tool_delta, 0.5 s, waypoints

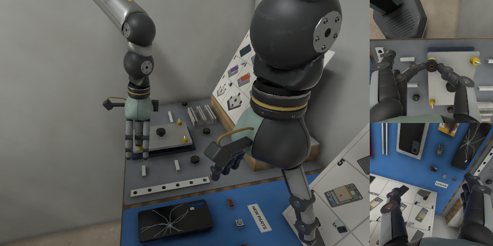R 99 271 225, 0 100 0, -57 0 82, 126, tips 0 -75 145, 23 74 147, 0 74 147, -23 74 147. L -159 390 549, -15 99 -2, -10 0 100, 20, tips 0 20 144, 23 -78 145, 0 -17 146, -23 -78 145. Base. Camera 464, -3 53 85, 100 5 0

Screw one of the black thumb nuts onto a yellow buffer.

R500500500t500500500i500500500m500500500r500500500 L499500503500499500505t500503501i500500500m500498500r500500500 B500500500
